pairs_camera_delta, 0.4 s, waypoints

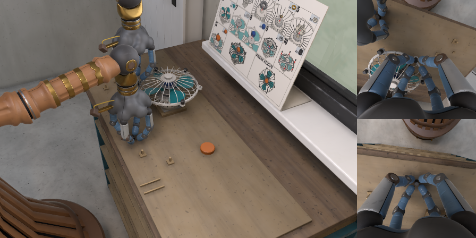R -148 52 1145, 0 76 65, 21 -64 74, 21, tips 0 -20 179, 21 0 179, 0 21 179, -21 0 179. L -145 -151 1208, 0 76 65, -100 -4 5, 24, tips 0 22 179, 21 0 179, 0 -21 179, -22 0 179. Base. Camera 819, 0 -76 -65

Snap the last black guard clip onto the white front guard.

R: position x=-2 y=+1 z=+1 rotation rx=+0.1 ry=-0.1 rz=+0.2 grip=-21 thumb thumb_x=+0 thumb_y=+8 thumb_z=+0 index index_x=-8 index_y=+0 index_z=+0 middle middle_x=+0 middle_y=-8 middle_z=+0 ring ring_x=+9 ring_y=+0 ring_z=+0 | L: position x=+0 y=+0 z=+0 grip=+1 thumb thumb_x=+0 thumb_y=+0 thumb_z=+0 index index_x=+0 index_y=+0 index_z=+0 middle middle_x=+0 middle_y=+0 middle_z=+0 ring ring_x=+1 ring_y=+0 ring_z=+0 | base forward=+0 left=+0 turn_left=+0.0
